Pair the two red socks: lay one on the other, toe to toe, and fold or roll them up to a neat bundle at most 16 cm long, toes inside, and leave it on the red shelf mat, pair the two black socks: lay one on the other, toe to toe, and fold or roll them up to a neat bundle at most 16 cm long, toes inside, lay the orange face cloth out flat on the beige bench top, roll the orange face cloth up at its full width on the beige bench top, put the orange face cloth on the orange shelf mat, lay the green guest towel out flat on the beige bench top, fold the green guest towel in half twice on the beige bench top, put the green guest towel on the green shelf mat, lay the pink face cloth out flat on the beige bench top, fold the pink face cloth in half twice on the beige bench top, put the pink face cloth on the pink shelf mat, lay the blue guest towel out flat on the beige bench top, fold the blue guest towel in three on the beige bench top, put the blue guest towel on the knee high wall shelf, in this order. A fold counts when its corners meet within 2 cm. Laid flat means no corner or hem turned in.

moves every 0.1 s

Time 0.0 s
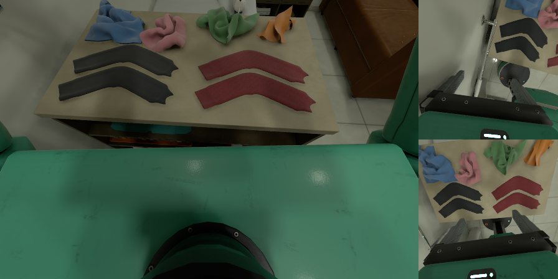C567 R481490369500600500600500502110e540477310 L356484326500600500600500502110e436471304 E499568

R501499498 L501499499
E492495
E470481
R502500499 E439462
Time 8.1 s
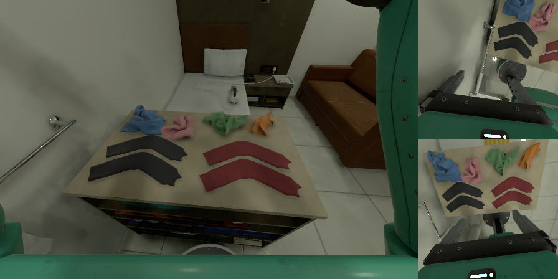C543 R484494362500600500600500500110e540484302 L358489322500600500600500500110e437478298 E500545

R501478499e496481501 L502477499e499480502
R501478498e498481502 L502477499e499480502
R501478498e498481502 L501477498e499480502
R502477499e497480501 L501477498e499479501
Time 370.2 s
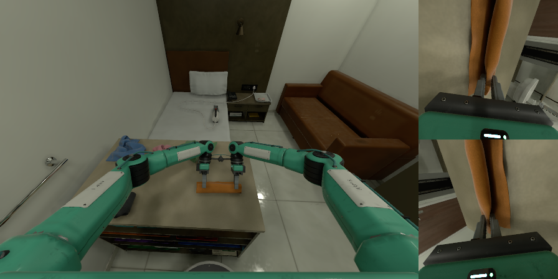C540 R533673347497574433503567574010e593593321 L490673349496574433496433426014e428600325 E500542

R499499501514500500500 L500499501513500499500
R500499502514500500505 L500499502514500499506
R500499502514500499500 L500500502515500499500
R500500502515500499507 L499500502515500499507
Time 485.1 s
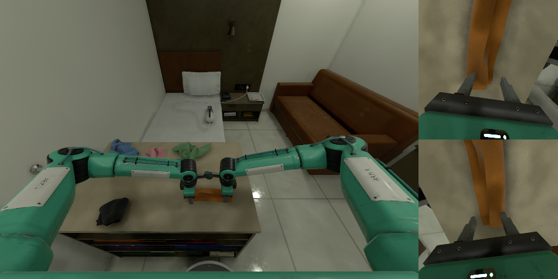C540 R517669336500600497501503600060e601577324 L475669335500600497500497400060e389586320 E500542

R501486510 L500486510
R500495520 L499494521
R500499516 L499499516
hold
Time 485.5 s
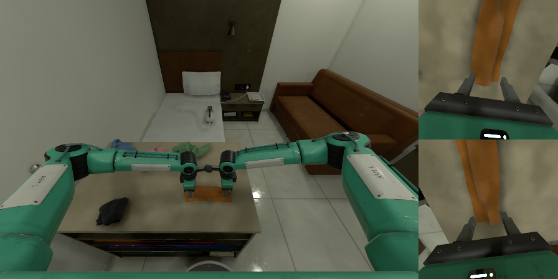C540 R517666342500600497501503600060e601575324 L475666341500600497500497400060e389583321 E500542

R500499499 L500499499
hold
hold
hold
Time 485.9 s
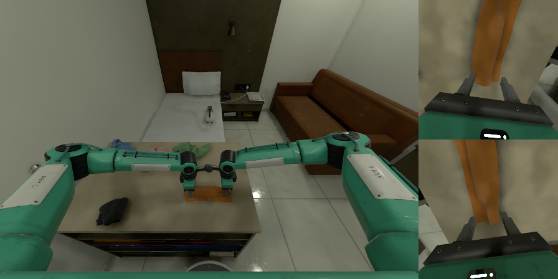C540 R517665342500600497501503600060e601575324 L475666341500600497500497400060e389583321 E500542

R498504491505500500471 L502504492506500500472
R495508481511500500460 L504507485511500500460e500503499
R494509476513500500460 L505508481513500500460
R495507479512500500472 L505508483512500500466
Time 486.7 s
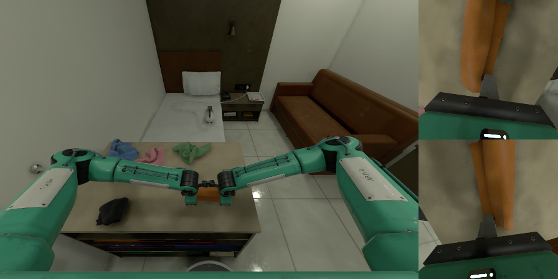C540 R514673333500599516501484599000e599579324 L477673334500599516500516401000e390588319 E500542

R500510499 L500510498
R500509499500500500514 L500509499500500500514
R500505500499500500508 L500505501499500500508
R500501501497500500505 L501501501498500500500
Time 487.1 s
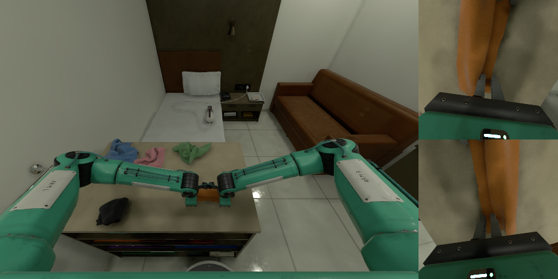C540 R514676334500599516501484599011e598582324 L477676334500599515500515401013e390590319 E500542

R500501502496500500500 L501501502497500499505
R500501502496500500505 L500500502496500499510
R500500502497500500500 L499500502496500500500
R500500502497500500504 L500501502497500500505
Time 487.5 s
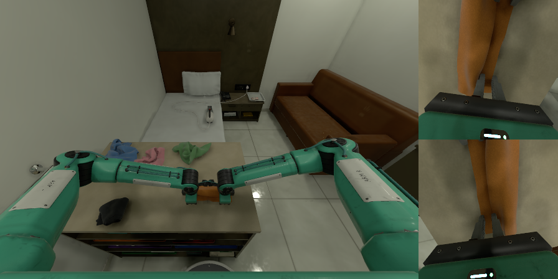C540 R514676335500600510501490600016e598581324 L477676335500600510500510400016e391590319 E500542

R500500503498500500500 L500501502498500500500
R500500502499500500503 L500501502498500500504
R500500502499500500500 L500501503
R500501502499500500504 L499501503499500500505
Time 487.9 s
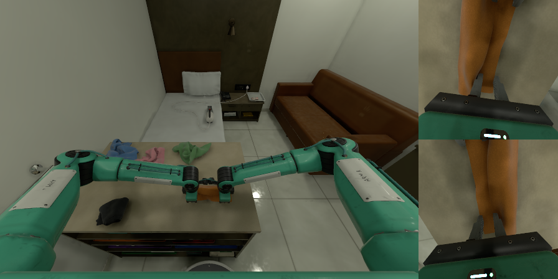C540 R514676336500600507500493600023e598581325 L478676336500600507500507400025e391589320 E500542

R500501502499500500500 L499501503
R500500501499500500497 L499500502500500500497
R500495500 L499495501
R500490499 L499489500500500501500
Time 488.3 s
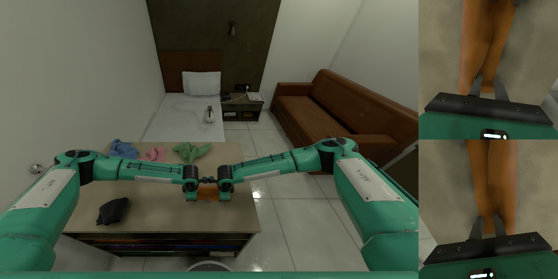C540 R514676336500600505500495600024e598581325 L477676337500600506500506400027e391589320 E500542

R500485501499500500500 L500484500498500500500e500489503
R500484503497500500504 L501483501497500500500
R500483504497500500500 L500484503497500500500
R500485505497500500511 L500485505497500500512
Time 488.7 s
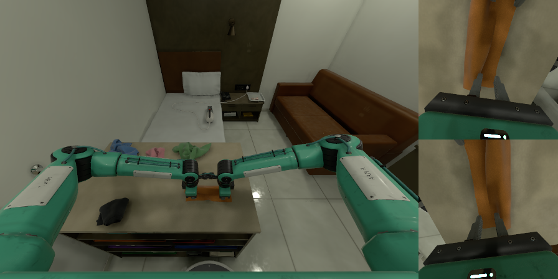C540 R514670337500600502500498600028e598577325 L477670338500600502500502400027e391585321 E500542

R500489513 L500490511
R501495520499500500511 L500496517499500500519
R501498523 L500498522
R500498522e494497503 L501498522
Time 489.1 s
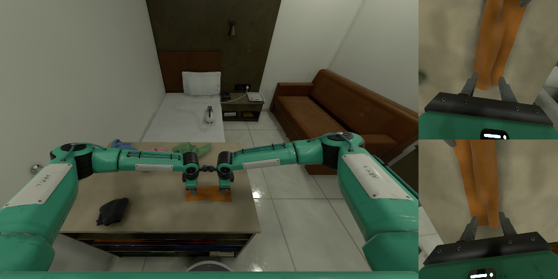C540 R515667345500600500500500600050e598576325 L477667345500600500499500400050e392584322 E500542

R500498513e495497503 L501499512
R500499503 L500499503
hold
hold
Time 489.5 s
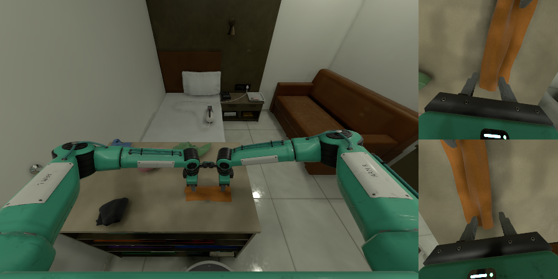C541 R514667349500600500500500600050e597574326 L478667348500600500500500400050e393583322 E500542

R505504497498500500503 L495504499498500500503
R509509495495500500500 L491508500495500500500
R507511496496500500495 L493510500496500500495
R502511497 L498511500
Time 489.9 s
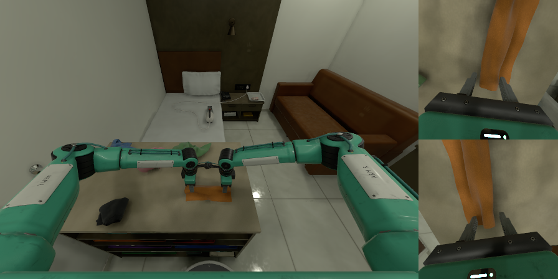C541 R517670348500600495500505600048e598577325 L475670349500600495499495400050e392585321 E500542

R500511498 L500512499
R500510499 L500511499e505504501
R500511499 L500511499
R500510499500500500491 L500510498500500500492
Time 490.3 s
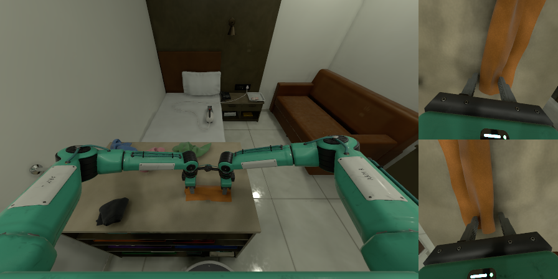C540 R517675347500600495500505600048e597580325 L475675349500600495499495400048e393587322 E500542

R500506497499500500500 L500506497498500500500
R500501495497500500491 L500501496497500500490
R500500494496500500500 L500501494497500500500
R500500494497500500492 L500501492497500500492
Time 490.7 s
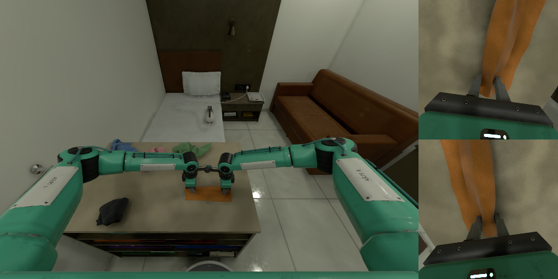C540 R517677346500600491500509600030e596581325 L475676348500600492499492400030e394588322 E500542

R500500494 L500501493
R500499495499501500494 L500501494499500500493
R500499495 L499501494499500500500
R501500496500500500493 L499501494499500500492
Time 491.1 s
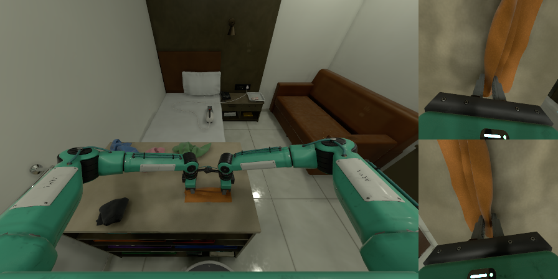C540 R517677344500599489501511599017e597581325 L475676346500600491499491400018e393588321 E500542

R501499496 L499501494
R501499496500500500494 L500501495
R501500497500500500494
R501501498500500500504
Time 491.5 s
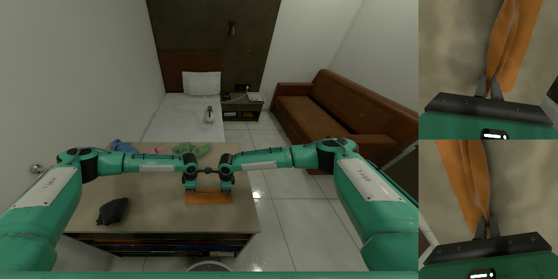C540 R517676343500599490501510599008e597581324 L475676345500600490499490400011e393588321 E500542

hold
L499500498500500500504
hold
hold
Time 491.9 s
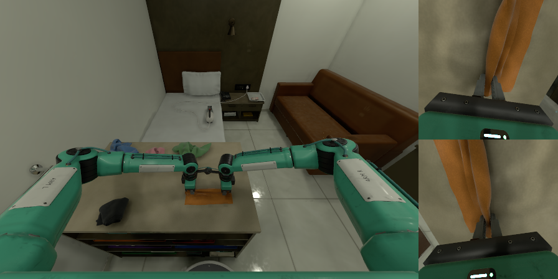C540 R517676343500599489501511599012e597581324 L475676345500600490499490400015e393588321 E500542

L500500498500500501496
hold
L500500499500500500500
R500499499501500500509 L500500500500500500515
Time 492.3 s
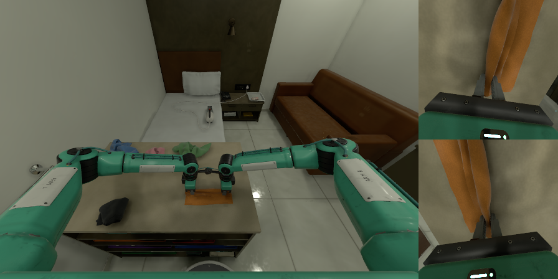C540 R517676343500599489501511599012e597581324 L475676344500599490499490401015e393588321 E500542

R500499501503500500500 L500499501503500500506
R500498503506500500512e499495501 L501499503506500500507
R500498504507500500500 L500498504507500499500
R500498505507500500510 L500498504506500500513
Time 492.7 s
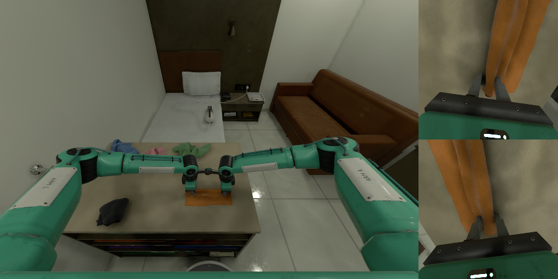C540 R517677344500600496501504600030e597580324 L475677346500600497499497400030e392588321 E500542

R500499505 L500499504504500500500
R500499505502500500510 L500499505502500500510
R500499505 L500500505
R500498505 L500498505
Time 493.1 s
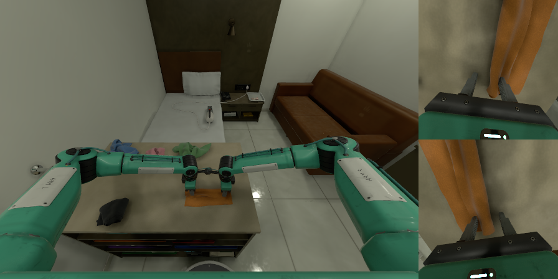C540 R517677347500600500501500600050e597580324 L475677348500600500499500400050e393588321 E500542

R500494503 L500493503
R500488501 L500487501
R500479498 L501479498
R499474496500500500505 L500474496500500500505
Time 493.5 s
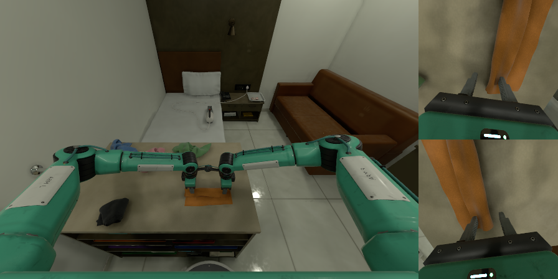C541 R517672348500600501501499600050e598577325 L475672349500600500499500400050e392585321 E500542

R500482497 L500482496
L500494497500500500497
R500500499500500500497
R500500499
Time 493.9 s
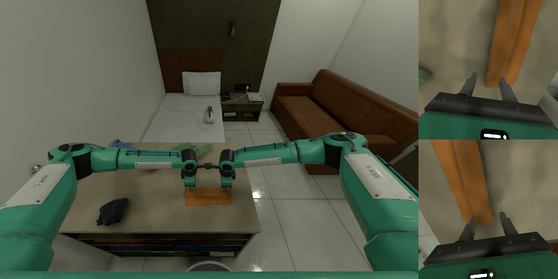C540 R517667347500600501501499600052e599575325 L475667348500600500499500400052e391583321 E500542

L500499499
hold
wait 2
R498498499500493500505 L493495496e494495499
R495496498500485500510e493495504 L486491493e487492496
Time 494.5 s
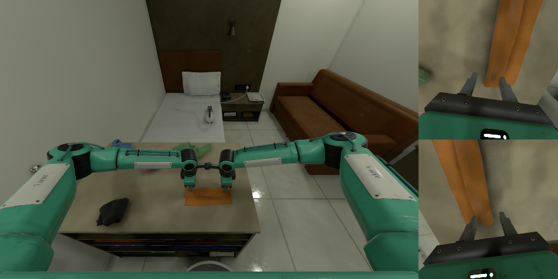C541 R516667347500600500497500600052e599575325 L474667348500600500499500400052e389582321 E500542

R493495497500482500500e492493505 L483490492e484492494
R493495497500483500514 L483490492
R494496497500483500500 L483490492
R495496497500483500519 L484490492
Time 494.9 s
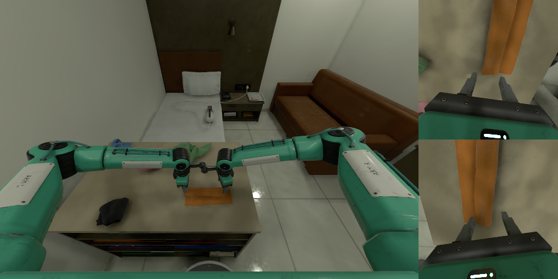C540 R514665346500600500471500596066e597572327 L467662345500600501499501400052e382578318 E500542

R495496497500483500500 L484491491
R494496497500483500505 L484490491
R494496497500482500500 L484490492
R494496497500482500504 L484490492
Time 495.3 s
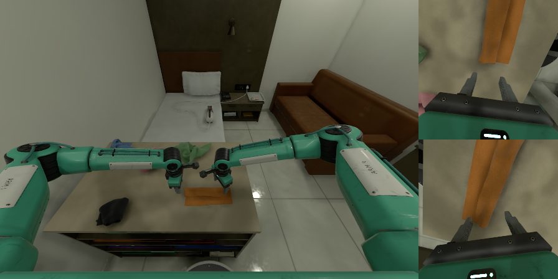C540 R511664345500600500447500585076e595571328 L460658341500600500499500400052e375576313 E500542

R494496497500483500500e492494504 L484490492
R494496497500483500504 L484490492
R493498497500483500500 L484493491
R492501496500483500504 L484496489
